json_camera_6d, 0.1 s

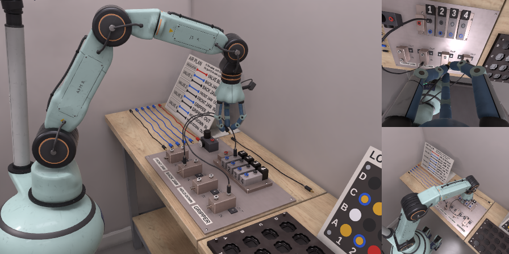R 119 -9 1213, -2 88 47, 7 47 -88, 12, tips 0 -3 144, 16 10 146, -17 11 152. Camera 755, -2 -90 -44
{"arm": {"position": [0.119, -0.009, 1.213], "rotation": [0.998, -0.016, 0.067, 0.067, 0.471, -0.880], "gripper": 0.012, "thumb": [0.000, -0.003, 0.144], "index": [0.016, 0.010, 0.146], "middle": [-0.017, 0.011, 0.152]}}

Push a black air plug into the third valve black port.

{"arm": {"position": [0.128, -0.005, 1.217], "rotation": [0.996, 0.071, -0.055, -0.083, 0.493, -0.866], "gripper": 0.000, "thumb": [0.000, 0.003, 0.141], "index": [0.017, 0.009, 0.146], "middle": [-0.006, 0.001, 0.147]}}
